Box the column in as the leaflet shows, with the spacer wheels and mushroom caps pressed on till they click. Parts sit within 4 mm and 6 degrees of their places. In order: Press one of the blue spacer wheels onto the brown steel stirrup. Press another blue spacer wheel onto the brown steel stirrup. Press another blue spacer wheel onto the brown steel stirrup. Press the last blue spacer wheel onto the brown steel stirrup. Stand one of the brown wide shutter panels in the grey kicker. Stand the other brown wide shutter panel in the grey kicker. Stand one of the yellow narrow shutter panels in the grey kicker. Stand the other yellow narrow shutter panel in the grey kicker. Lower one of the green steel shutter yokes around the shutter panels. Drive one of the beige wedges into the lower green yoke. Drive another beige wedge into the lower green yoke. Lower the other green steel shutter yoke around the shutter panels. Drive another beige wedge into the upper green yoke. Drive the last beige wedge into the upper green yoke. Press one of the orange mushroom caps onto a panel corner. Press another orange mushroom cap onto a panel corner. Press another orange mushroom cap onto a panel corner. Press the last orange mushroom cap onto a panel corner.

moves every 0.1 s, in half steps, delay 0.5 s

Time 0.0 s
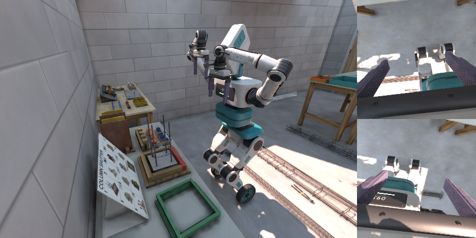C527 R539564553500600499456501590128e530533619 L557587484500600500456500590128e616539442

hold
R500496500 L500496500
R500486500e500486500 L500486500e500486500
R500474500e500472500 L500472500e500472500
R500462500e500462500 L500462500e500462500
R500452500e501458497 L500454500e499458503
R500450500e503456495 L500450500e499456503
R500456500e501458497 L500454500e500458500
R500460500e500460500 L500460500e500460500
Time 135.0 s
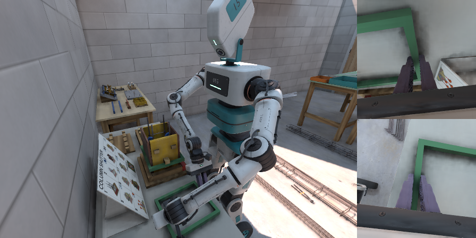C527 R528677388519587454413493452014e492585481 L479677364474584547413500451014e559582348

R502398499497502503500 L494400500e510446484
R500398500499502503500 L492398501501504502500
R499396504498502501500 L492398507501504502500
R498396513 L490400514
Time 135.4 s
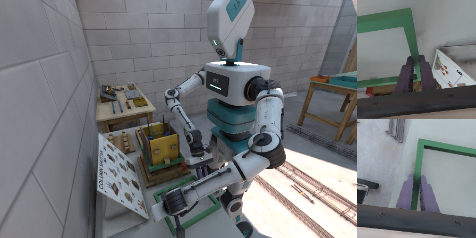C527 R529664388518587453412493453014e488577482 L479664364474584547412500452014e563574344

R494396521496502501500e480436523 L486402521499504503500
R492398526e479434532 L484404528
R487402532497504503500 L480404534501504502500
R485406537 L475406538501506502500
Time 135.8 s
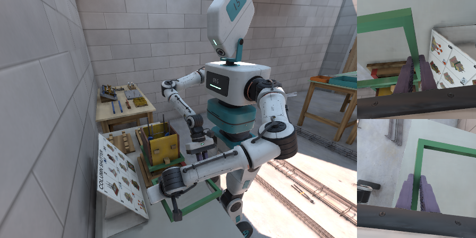C527 R528643388517587453411493454014e484565484 L478642365475584548411501454014e566563341

R484410541498502501500 L474408536
R484410541498502501500 L476408535499504503500
R483414545 L472410543
R481418551498504501500e490454558 L466418551501506502500e462462525
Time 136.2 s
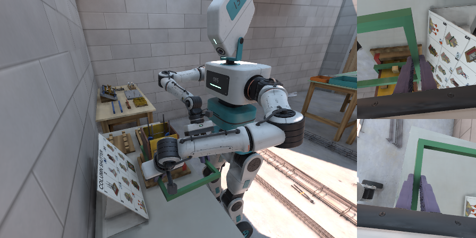C527 R526621393516587453410493456015e479552490 L475621372477584549410501455014e565554341

R472434564e488462573 L462432563
R466450576 L461446574
R463468586499502503500 L458466585
R461482586 L457484592501504502500
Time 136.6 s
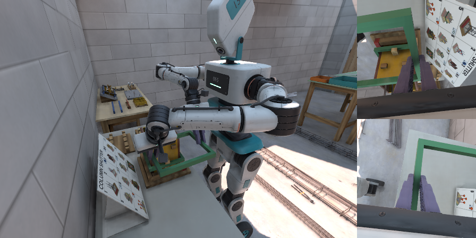C527 R521603402515587452410493458014e476543500 L470602381477584549410500457014e560547343

R459492587 L457496592e445488543
R459496587 L457498592
R457492588e509512604 L458494592
R458490585e517508604 L460492591
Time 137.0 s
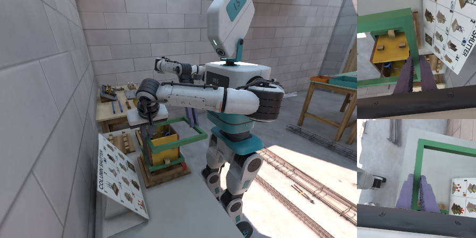C527 R514592418515587452409493459014e473538518 L462591398478584549409500459014e551541350

R458492585497502503500e527514601 L460496591
R460500583497502505500e532518597 L462506590502502499500
R464526564500500506500 L469534573504500501500
R472556543504500507500 L479566551508500504500
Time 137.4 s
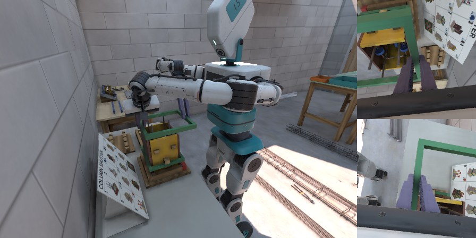C527 R505591437515587452409493460014e473542540 L453591418478584549408500460014e539538360

R483574518505500509500 L490582522509500503500
R490576503505498509500 L501580502508498504500
R497560499502498508500 L505564496507498502500
R500538500502500506500 L504544499504500501500
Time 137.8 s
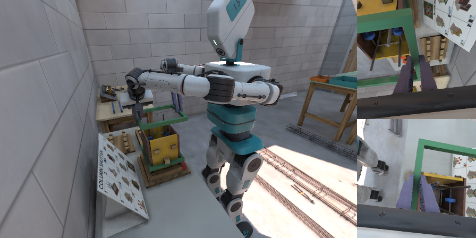C527 R497594455514587452408494461014e479547560 L445593437479584550408500461014e528539373

R500518500500500506500 L502522499
L503508497502500499500
hold
hold
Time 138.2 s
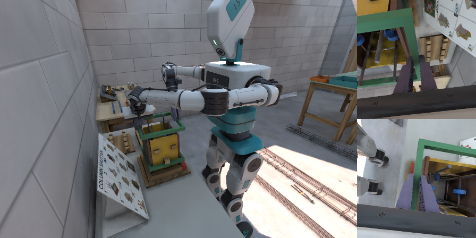C527 R496610458512590457408494460014e479553561 L443610439476580554408500460014e528550371

R496504499 L500510500e497504503
R494512500497498505500e500500500 L498522501504500499500e497506505
R494512502e502498506 L497520503e497510505
R495504504 L496510506499502498500
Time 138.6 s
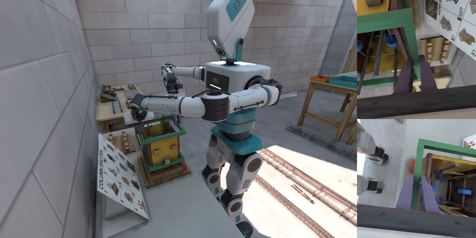C527 R496613458512590459408494460014e479554560 L444613439476580555408500460014e528552370

R498504507495500504500 L499508509499502496500
R500508506494498502500 L499510504498500494500
R499510503492498502500 L500510500498500492500
R501510502492498502500 L499510498499500492500
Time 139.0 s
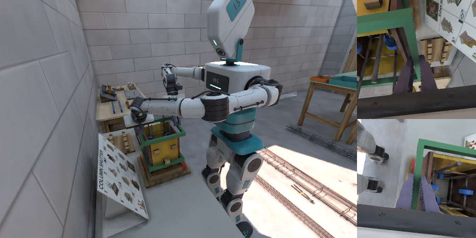C527 R495616458512590459409494460014e479554560 L443616439476579557408501460014e528553371

R503516501492500502500 L502516499500500487500
R503522501493500504500 L502522499501500485500
R503526501492500507500 L500522500503500484500
R503522501492498509500 L499520498503500484500
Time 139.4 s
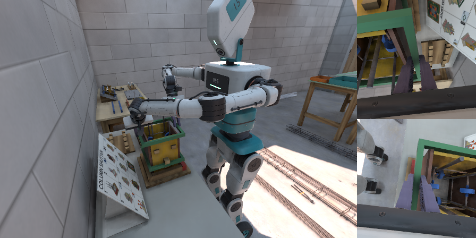C527 R494618459513589456409493460015e480556563 L442618440479581555408503460014e526554374

R503520503495498510500 L501518497504500488500
R505520503497498509500 L502518499503498491500
R507520502 L504518499
R505518503 L502516499
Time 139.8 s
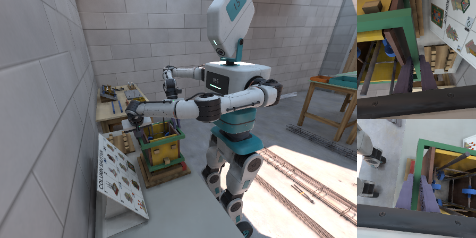C527 R494623459512587452408490461015e482559566 L443623440486583554408510461015e523557379

R503510503
hold
hold
R503500501496500512509 L500498500504500488509
